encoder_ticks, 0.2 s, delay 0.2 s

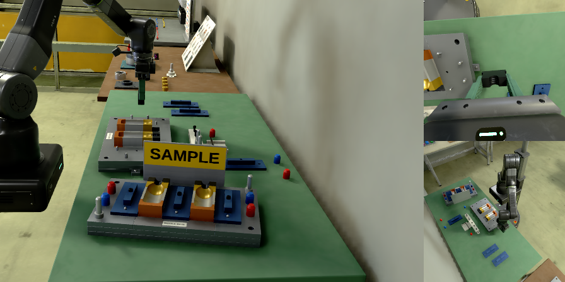R joints -58 42 81 1 56 -124, 392 414 956, -1 1 -100, -2 100 1, 50. Torso joints 487. Base. Camera 423 -1146 1412, 13 92 -37, 99 -12 6
1388,2526,2974,2056,2688,641,50,487,0,0,2048

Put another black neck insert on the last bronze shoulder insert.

1505,2452,3088,2051,2650,535,40,487,0,0,2048
